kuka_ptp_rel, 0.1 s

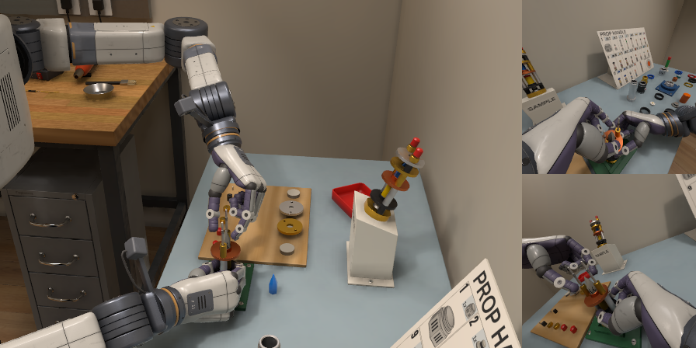R joints 22 50 -41 106 94 -16 27, 539 -107 864, 5 93 -36, 99 -1 12, 7, tips 22 31 124, 17 63 125, 6 43 72, -10 40 64, -21 39 58. L joints 86 27 -92 99 72 -38 66, 540 -97 941, -23 -53 -82, -91 42 -2, 15, tips 15 -25 125, 15 -68 126, 7 -43 74, -10 -40 66, -21 -39 60. Torso joints 629. Base. Camera 677 -840 1475, -9 86 -50, 99 11 1

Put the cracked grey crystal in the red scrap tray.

R: PTP_REL {A1 0.07, A2 -0.04, A3 -0.05, A4 -0.05, A5 -0.15, A6 -0.03, A7 0.16}
R: GRIP(8.3)
L: PTP_REL {A1 0.10, A2 0.02, A3 -0.40, A4 -0.11, A5 0.10, A6 0.39, A7 -0.04}
